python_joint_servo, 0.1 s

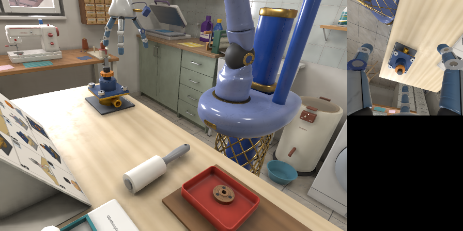R joints 17 13 -18 91 4 75 -29, 427 -232 263, 0 -1 -100, 99 -12 0, 142, tips 0 -82 147, 71 41 146, -71 41 146. Torso joints 559. Base. Camera 801 448 410, -60 -64 -48, -75 65 6
arm.servo_j([0.302, 0.235, -0.312, 1.597, 0.069, 1.318, -0.501])
arm.gripper.move(0.142)
arm.move_thumb(0.000, -0.082, 0.147)
arm.move_index(0.071, 0.041, 0.146)
arm.move_middle(-0.071, 0.041, 0.146)
torso.move(0.559)
base.move(0.000, 0.000, 0.000)

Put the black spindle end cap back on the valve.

arm.servo_j([0.267, 0.192, -0.299, 1.641, 0.056, 1.319, -0.453])
arm.move_thumb(0.000, -0.082, 0.146)
